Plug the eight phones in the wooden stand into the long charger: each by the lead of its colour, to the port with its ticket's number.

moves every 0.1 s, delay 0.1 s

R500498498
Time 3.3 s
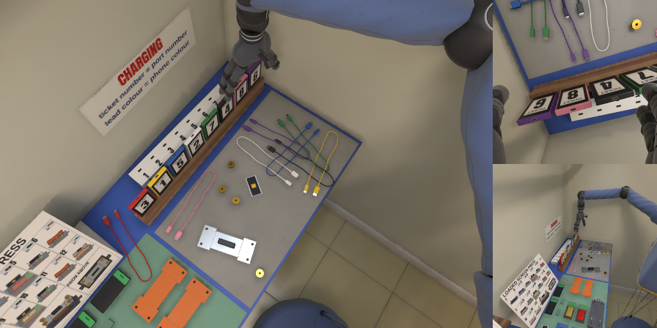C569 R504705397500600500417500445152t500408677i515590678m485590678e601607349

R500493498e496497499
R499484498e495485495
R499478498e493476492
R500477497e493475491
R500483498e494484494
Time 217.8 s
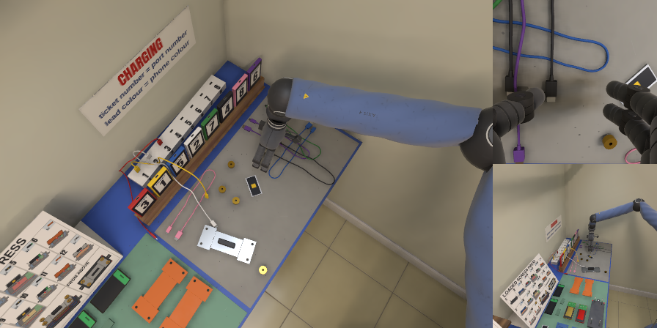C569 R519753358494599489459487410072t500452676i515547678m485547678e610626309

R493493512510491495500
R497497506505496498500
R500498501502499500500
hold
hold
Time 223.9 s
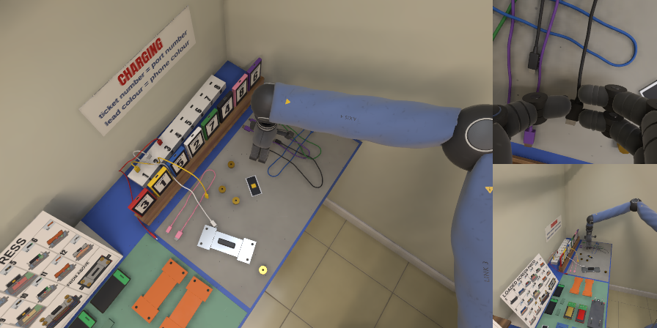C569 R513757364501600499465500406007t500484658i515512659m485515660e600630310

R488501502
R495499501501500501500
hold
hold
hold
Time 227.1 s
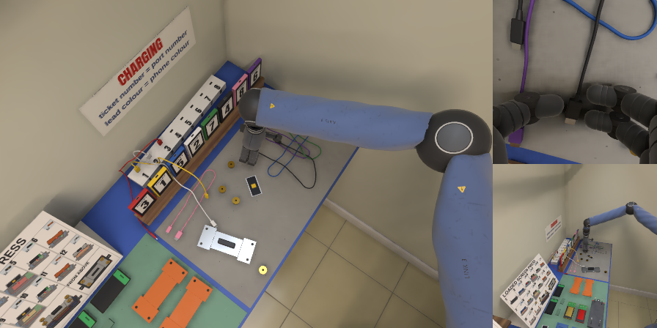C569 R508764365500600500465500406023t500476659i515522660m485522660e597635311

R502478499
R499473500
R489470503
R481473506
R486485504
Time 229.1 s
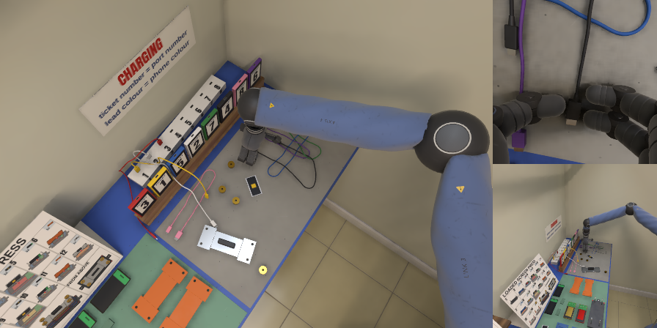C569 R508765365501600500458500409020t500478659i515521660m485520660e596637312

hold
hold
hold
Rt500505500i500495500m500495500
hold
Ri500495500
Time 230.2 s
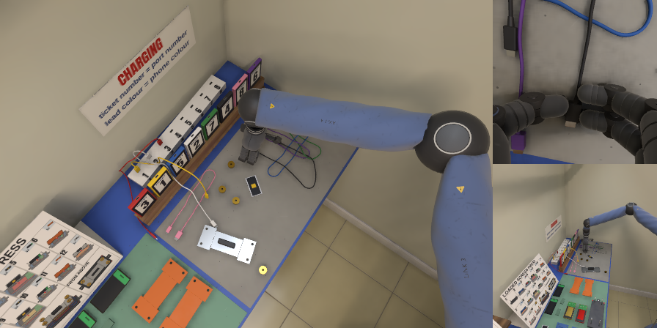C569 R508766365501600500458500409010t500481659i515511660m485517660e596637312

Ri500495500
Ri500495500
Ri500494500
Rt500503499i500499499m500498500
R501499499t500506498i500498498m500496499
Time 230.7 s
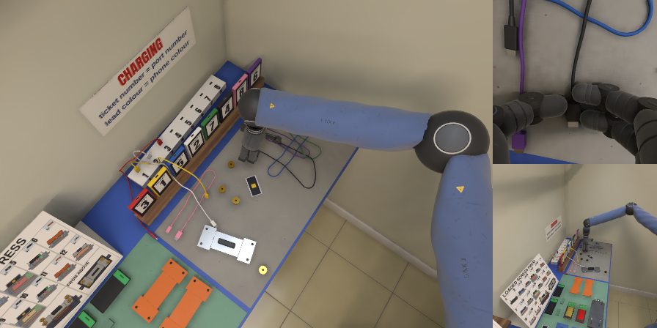C569 R508765365501600500458500409009t500480659i515506661m485517660e596637312

Rt500507497i500497497m500495498
R501498499
R501495499
R500493499
R501490499
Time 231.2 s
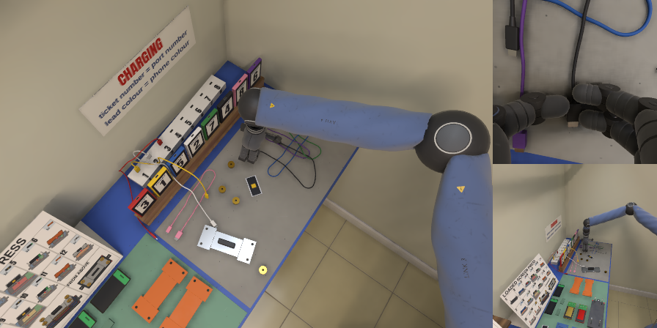C569 R508764365500600500458500409006t500483658i515507661m485515660e596636311

R501489499t500504498
R501485499t500505498
R501483499
R501480499
R501481499
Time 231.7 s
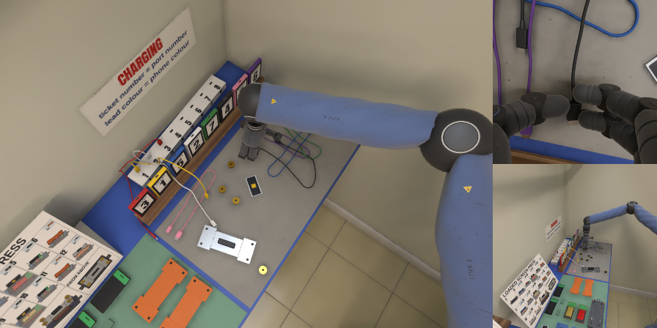C569 R508757365500600500458500409006t500483659i515507661m485515660e598633311

R501487499
hold
hold
hold
hold
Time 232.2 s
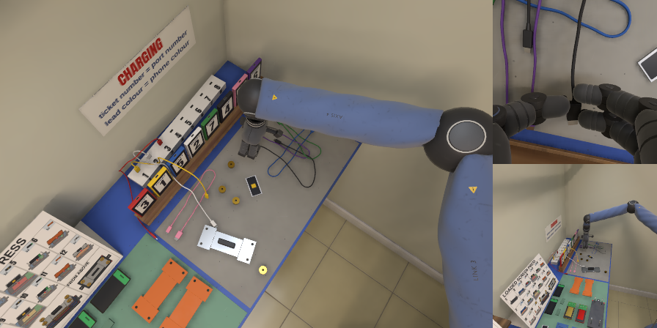C569 R508754365501600500458500409006t500483659i515507661m485515660e598632310

hold
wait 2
R501494498500497501500t500506497i500494497m500496498
R501488495500493501500t500508496i500493496m500494498
R502479491500486500500
R503472485500479500500e504487496
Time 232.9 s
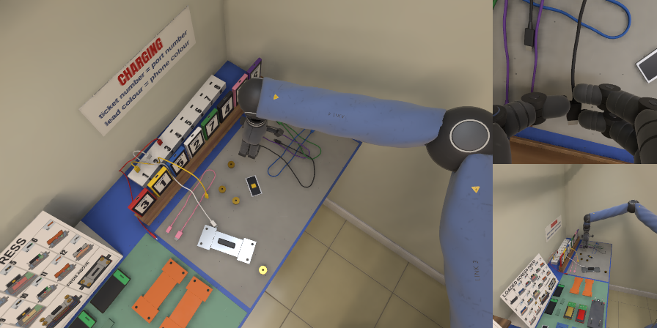C569 R508752364500600500465500406005t500483659i515507661m485515660e599628309

R508469479501472501500t500508496i500492496
R515470472501467501500
R524473465501463501500
R530477460502460502500
R534480457502458502500
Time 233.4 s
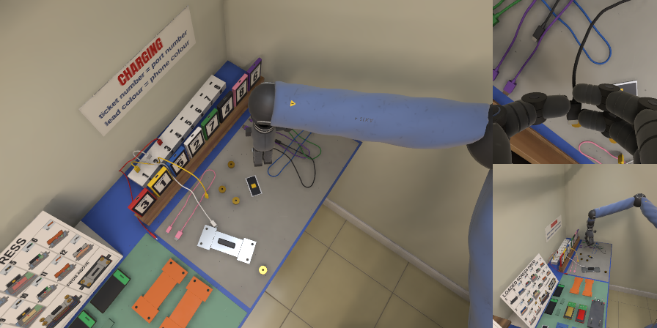C569 R515737350498600503523503403005t500483659i515507661m485515660e614610302

R535482455503457502500
R533483456504456501500e539471477
R531483457504455501500
R530484456505454501500
R529484456506454501500
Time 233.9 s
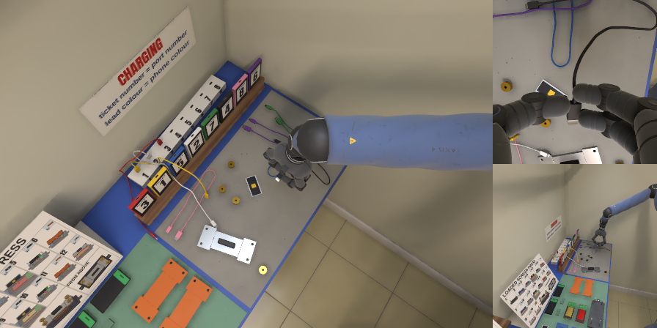C569 R532728327492599507586511451005t500483659i515507661m485515660e636592287

R527483456507455501500
R525483458508457500500
R519483468507466500500
R513484477505475500500e524494484
R509484482504481500500e529510495
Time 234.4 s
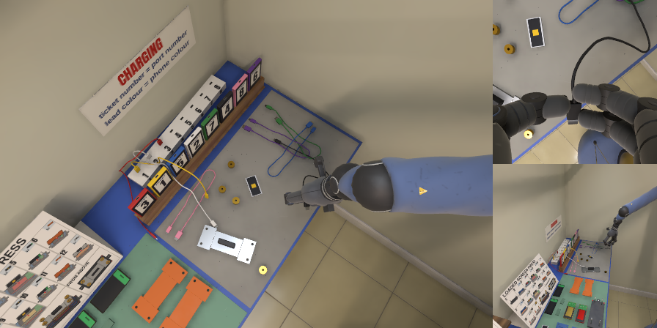C569 R544720306484598513596513524005t500483659i515507661m485515660e653581271

R508481484504483500500e537528505
R507475486505484501500e541539509
R506471485505484501500e538542511
R505467485506484501500e533541510
R505464484507484500500e528540509
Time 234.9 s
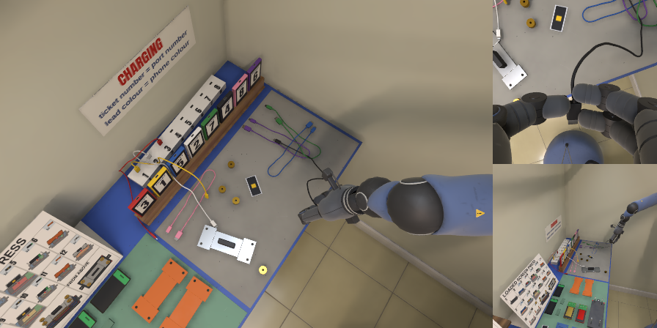C569 R548708299477596516583511554005t500483659i515507661m485515660e675599273

R504463484507484500500e522535508
R504463483507483500500e516531507
R503465485506485499500e511522506
R502467488506488500500e506515503
R500468491504493500500e502507503
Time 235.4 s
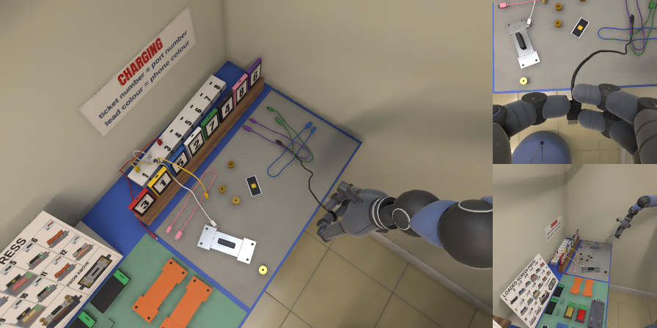C569 R551689291470593521564503577005t500483659i515507661m485515660e685613274

R499470494502496500500e498501502
R497472497501498500500e496498502
R497474499e495497502
R497474500e496496502
R498474500500500501500e496496500
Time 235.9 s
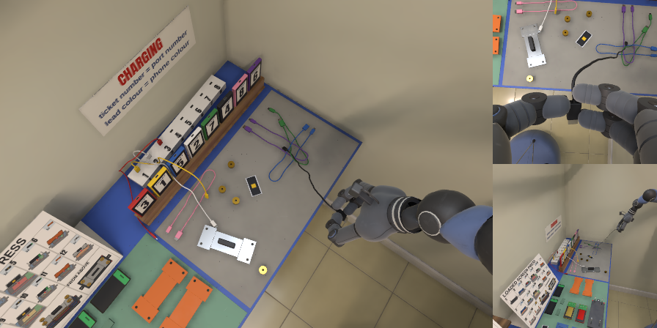C569 R551674290469592523559500581005t500483659i515507661m485515660e685611274

R498474499501500501500e497495499
R498475498e495495500
R498478498e495496501
R498482499e496497502
R498487499e497498502
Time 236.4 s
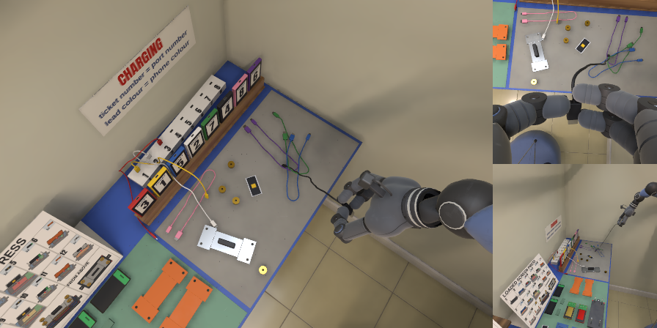C569 R550661290467592523559500581005t500483659i515507661m485515660e683608273

R499492499501500500500e498500502
R499495499e499501502
hold
hold
hold
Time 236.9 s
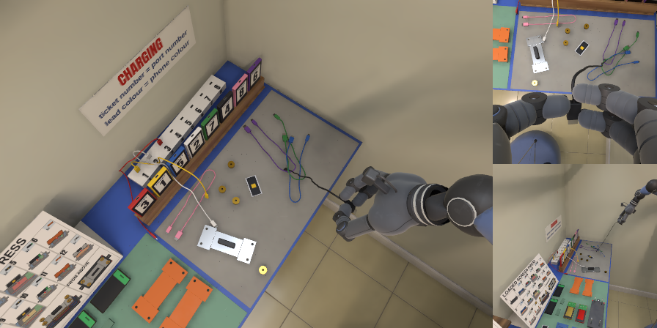C569 R550658290467591524559500581005t500483659i515507661m485515660e683607273

hold
hold
R498499498
hold
hold
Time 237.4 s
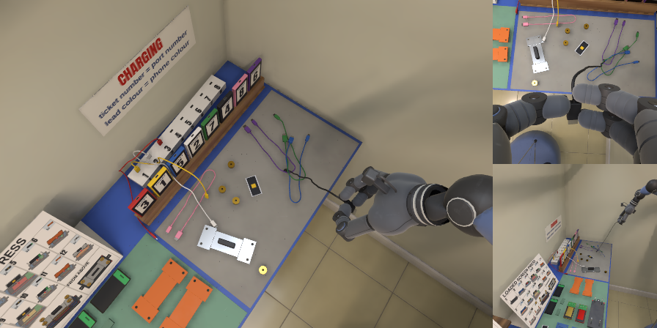C569 R550658290467591524559500581005t500483659i515507661m485515660e682607273

R499499498
hold
hold
hold
hold
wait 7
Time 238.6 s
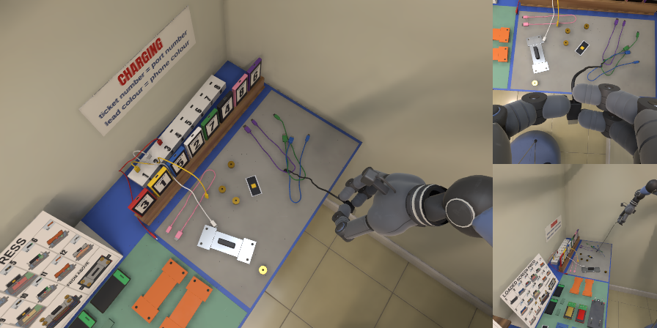C569 R550658290467591524559500581005t500483659i515507661m485515660e682607273

hold
hold
hold
hold
hold
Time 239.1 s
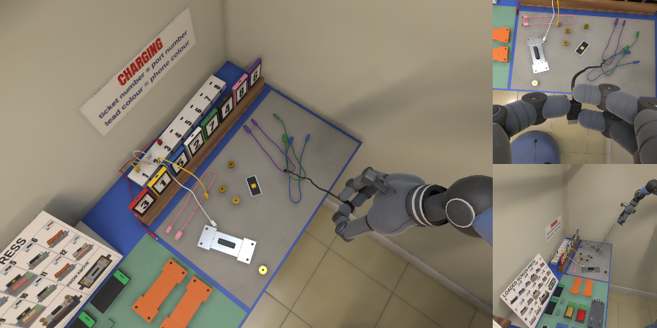C569 R550658290467591524559500581005t500483659i515507661m485515660e682607273

hold
hold
hold
hold
hold
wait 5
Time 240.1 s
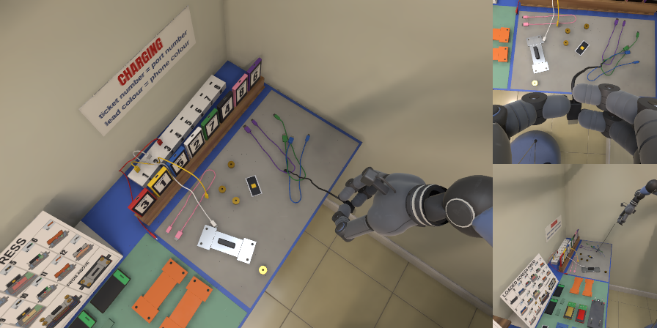C569 R550658290467591524559500581005t500483659i515507661m485515660e682607273

hold
hold
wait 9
R499500503
R499502508500500501500
R499504516501500502500
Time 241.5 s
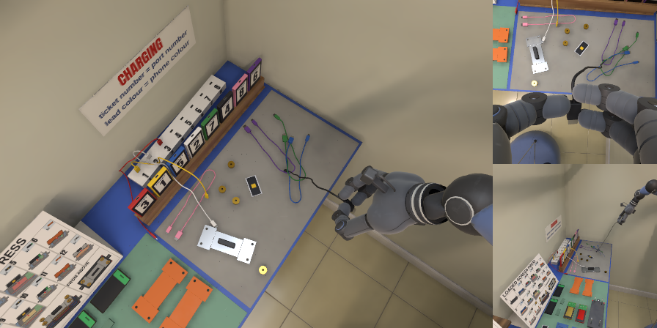C569 R550659292467591524559500581005t500483659i515507661m485515660e683608273

R500506523
R501507528502500502500
R500508531502500502500
R502506532502500502500
R504504532502501502500
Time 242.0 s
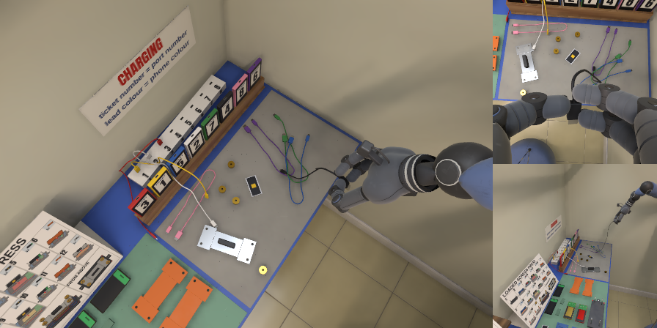C569 R551663308464590525559501581005t500483659i515507661m485515660e685615276

R506501532
R507498532502500501500
R507496533502500501500
R508496533502500501500
R508496533
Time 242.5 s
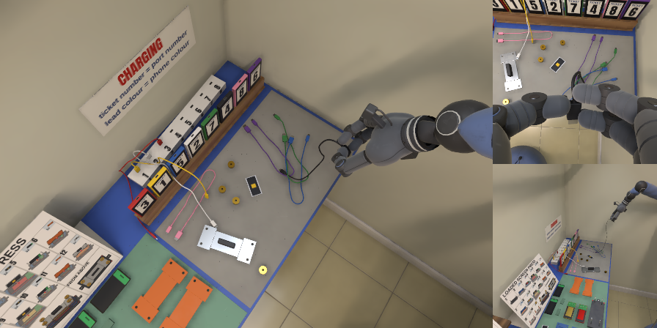C569 R555663326462588527559501581005t500483659i515507661m485515660e687619276

R508497533502501501500
R508497533
R509497532502500501500
R507496530502500501500e498499501
R507495529e497496501
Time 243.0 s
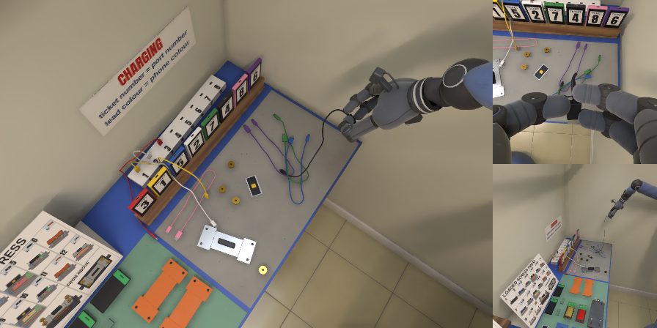C569 R560662345460587528559501581005t500483659i515507661m485515660e688619276

R505491523
R503487517501501501500
R501484510
R499481504501500500500
R498480502
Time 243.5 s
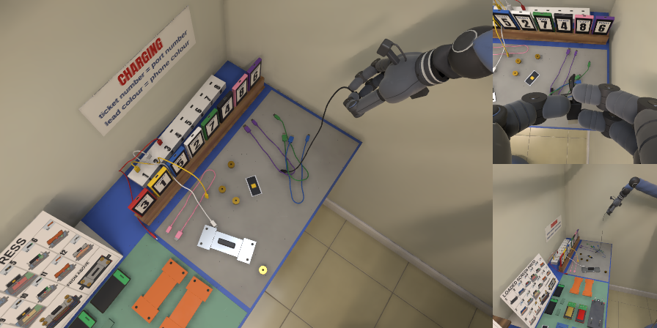C569 R562656354460587529559501581005t500483659i515507661m485515660e685615275

R498479501
R499480502
R499480502
R498482501
R498484501
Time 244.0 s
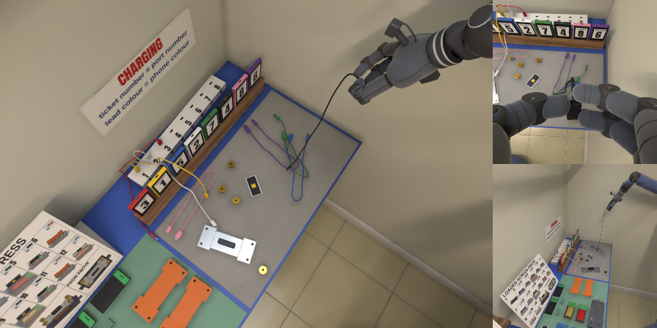C569 R561646356460587529559500581005t500483659i515507661m485515660e682608274

R498488500
R499491500
R499495499
hold
hold
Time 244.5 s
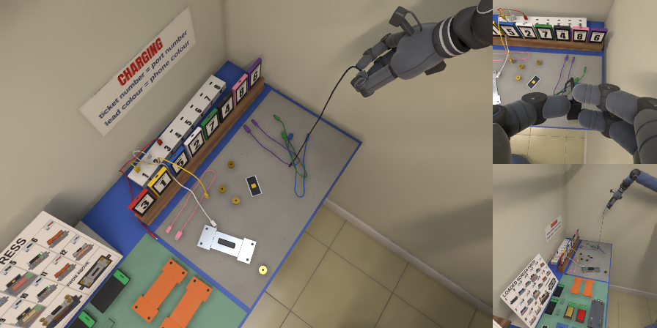C569 R561642356460587529559500581005t500484659i515507661m485515660e681606273

hold
hold
hold
hold
hold
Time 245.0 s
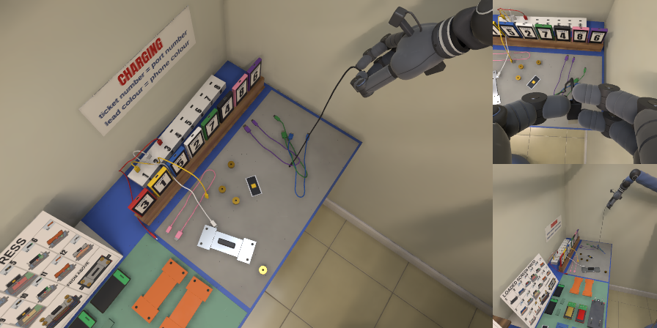C569 R561642356460587529559500581005t500484659i515507661m485515660e681606273

hold
hold
hold
hold
hold
hold
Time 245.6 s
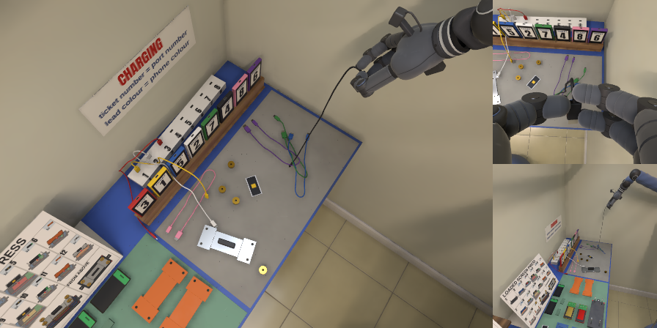C569 R561642356460587529559500581005t500484659i515507661m485515660e681606273

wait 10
R494522496
R489536493e504516507
R487493493e491491500
R488446492e479470496
R486485487e489497507
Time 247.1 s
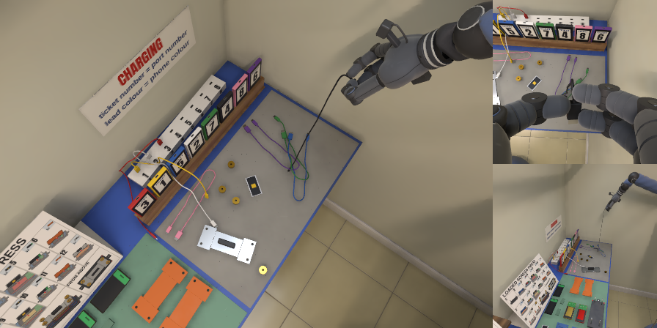C569 R557640354460587529559500581005t500484659i515507661m485515660e678602273

R485549487e504534519
R486525492e497518513
R486454493
R486454486
R483525481
